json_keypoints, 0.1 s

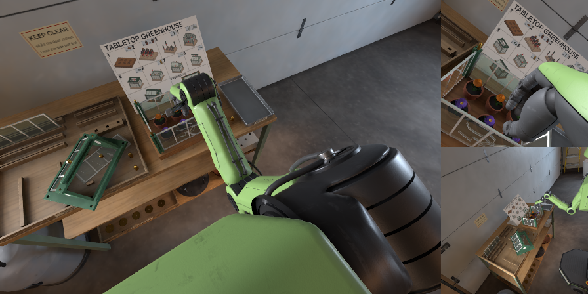R 555 -158 217, 9 -1 -100, 100 0 9, 17, tips 15 31 125, 24 63 125, 6 63 125, -10 40 66. Base. Camera 106 -35 755, 42 -25 -87, -52 -85 0
{"arm": {"points": [545.1, -157.4, 336.6, 537.2, -158.3, 215.5, 573.8, -158.3, 218.7], "thumb": [15.1, 31.2, 124.5], "index": [23.6, 63.0, 125.3], "middle": [6.3, 63.0, 125.1], "ring": [-9.7, 40.0, 66.4]}, "base": [0.0, 0.0, 0.000]}

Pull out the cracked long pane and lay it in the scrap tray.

{"arm": {"points": [545.8, -156.9, 336.5, 537.8, -157.6, 215.4, 574.3, -157.5, 218.6], "thumb": [15.2, 31.0, 124.5], "index": [23.4, 63.0, 125.9], "middle": [6.2, 62.5, 125.7], "ring": [-9.7, 40.0, 66.5]}, "base": [0.0, 0.0, -0.013]}
